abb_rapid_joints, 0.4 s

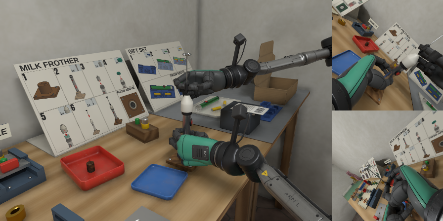R joints 68 47 -80 104 114 -1 38, 530 42 213, -8 98 -16, 100 8 0, 1, tips 18 35 106, 19 57 107, 7 45 63, -10 43 56, -22 42 51. L joints 2 18 -30 111 -42 -26 138, 526 36 88, 63 -76 -18, -77 -64 0, 17, tips 15 -31 124, 24 -63 125, 6 -63 125, -10 -43 56, -22 -41 51. Torso joints 243. Base. Camera 196 570 383, 56 -75 -34, -81 -59 -2
T_ROB_R: MoveAbsJ [68.2,47.4,-80.2,104.3,114.0,-1.3,38.4], vmax, fine, tool0;
T_ROB_R: g_MoveTo 1.4;
T_ROB_R: Set_thumb [18.0,34.5,106.1];
T_ROB_R: Set_index [18.6,56.5,107.4];
T_ROB_R: Set_middle [6.8,45.3,62.6];
T_ROB_R: Set_ring [-10.4,43.0,56.2];
T_ROB_R: Set_little [-22.2,41.8,50.8];
T_ROB_L: MoveAbsJ [1.6,17.5,-29.7,111.1,-41.8,-25.9,138.4], vmax, fine, tool0;
T_ROB_L: g_MoveTo 16.8;
T_ROB_L: Set_thumb [14.8,-30.8,124.5];
T_ROB_L: Set_index [23.5,-62.7,124.7];
T_ROB_L: Set_middle [5.6,-62.6,125.5];
T_ROB_L: Set_ring [-10.3,-43.1,56.1];
T_ROB_L: Set_little [-21.9,-41.4,50.6];
Set_torso [243.0];
Set_base [0.0,0.0,0.0];

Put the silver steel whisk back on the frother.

T_ROB_R: MoveAbsJ [64.3,47.0,-76.3,103.6,113.4,-3.1,36.6], vmax, fine, tool0;
T_ROB_R: g_MoveTo 0.0;
T_ROB_R: Set_thumb [18.1,40.5,103.3];
T_ROB_R: Set_index [20.0,50.5,104.4];
T_ROB_R: Set_ring [-10.6,42.8,56.3];
T_ROB_R: Set_little [-21.5,42.0,51.4];
T_ROB_L: g_MoveTo 2.0;
T_ROB_L: Set_thumb [16.7,-50.9,118.1];
T_ROB_L: Set_index [23.0,-54.1,121.9];
T_ROB_L: Set_middle [5.3,-52.0,120.8];
T_ROB_L: Set_ring [-10.4,-43.3,56.1];
T_ROB_L: Set_little [-21.4,-41.0,50.8];
